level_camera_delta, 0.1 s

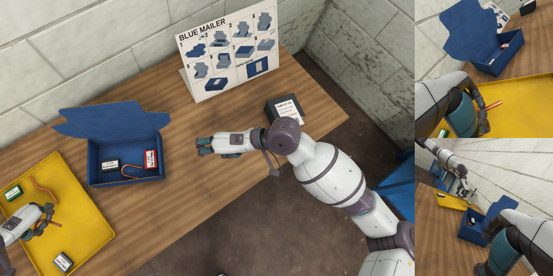R 19 805 229, -34 94 4, -93 -34 9, 59, tips 21 18 153, 30 98 154, 6 98 154. L -551 899 17, -1 100 1, -30 1 -95, 0, tips 24 -45 133, 27 -69 135, 9 -56 80. Base. Camera 978, 0 94 33, 100 0 0

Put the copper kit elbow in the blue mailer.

R500500500500500500499t500501500i500500500m500500500 L519482521501509501500t500497499i501502498m500500500 B500500500
